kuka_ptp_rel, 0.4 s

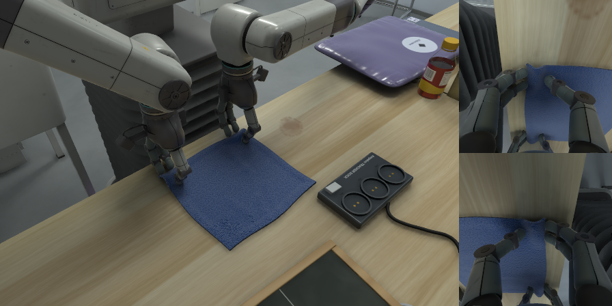R joints -56 142 37 124 -95 49 78, 362 -171 17, 1 0 -100, -100 -2 -1, 31, tips 0 -25 145, 12 23 147, -12 23 147. L joints 65 26 -79 112 -122 96 83, 357 6 18, 1 0 -100, 100 3 1, 26, tips 0 23 145, 12 -20 147, -12 -20 147. Torso joints 202. Camera 808 -378 517, -57 45 -69, 63 77 -2

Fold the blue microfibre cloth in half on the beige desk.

R: PTP_REL {A1 -0.01, A2 0.02, A3 0.10, A4 -0.58, A5 0.55, A6 0.03, A7 -0.75}
R: GRIP(18.0)
R: SET_thumb({thumb_x 0.0, thumb_y 3.6, thumb_z 0.4})
R: SET_index({index_x 0.0, index_y -5.2, index_z 0.3})
R: SET_middle({middle_x 0.0, middle_y -5.6, middle_z 0.3})
L: PTP_REL {A1 0.18, A2 0.11, A3 0.18, A4 -0.54, A5 0.20, A6 -0.18, A7 -0.62}
L: GRIP(20.3)
L: SET_thumb({thumb_x 0.0, thumb_y 4.1, thumb_z -0.1})
L: SET_index({index_x 0.0, index_y 5.5, index_z 0.1})
L: SET_middle({middle_x 0.0, middle_y 5.5, middle_z 0.1})
